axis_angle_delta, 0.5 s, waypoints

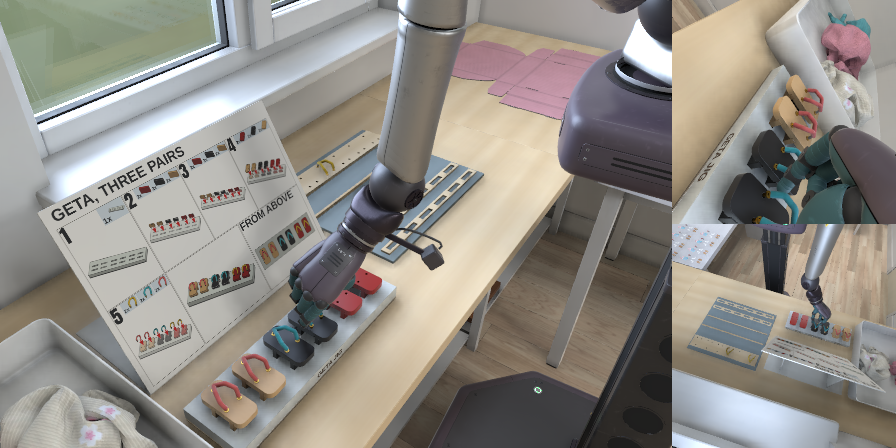R 397 350 71, 36 -3 -93, 9 100 0, 18, tips 15 23 125, 15 68 126, 6 44 68, -10 41 61, -21 40 55. Base. Camera 58 839 703, 41 -67 -61, -85 -52 0

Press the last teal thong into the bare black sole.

position: -0.1 0.0 -0.1; rotation: -0.46 0.88 0.13 0.3; gripper: 0.4; thumb: 0.0 0.6 -0.1; index: 0.1 -0.6 -0.1; middle: 0.0 0.0 0.0; ring: 0.0 0.0 0.0; little: 0.0 0.0 0.0
base: 0.0 0.0 0.0
